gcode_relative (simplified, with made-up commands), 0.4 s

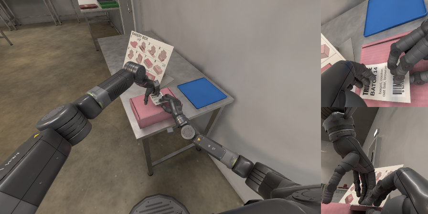R 563 -128 901, 78 49 -38, 54 -22 81, 4, tips 14 38 123, 23 54 125, 6 61 125, -10 43 56, -22 42 51. L 603 -81 903, -8 9 -99, -67 73 12, 82, tips 15 2 124, 21 -96 125, 4 -94 125, -12 -96 122, -28 -96 107. Base. Head -12 46. Camera 82 -18 1403, 66 -14 -74, -21 -98 0

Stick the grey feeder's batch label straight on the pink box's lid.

T1 G91 G1 X-11.1 Y-2.7 Z0.7 A0.0 B0.0 C0.0 S26.4
T1 M100 (thumb) 1.0 -11.0 0.6
T1 M100 (index) 0.0 5.0 -0.2
T1 M100 (middle) 0.0 0.2 0.0
T1 M100 (ring) 0.1 -1.7 5.8
T1 M100 (little) 0.2 -1.9 6.1
T2 G91 G1 X0.4 Y0.2 Z-0.2 A0.0 B0.0 C0.0 S87.0
T2 M100 (middle) -0.6 -2.3 0.2
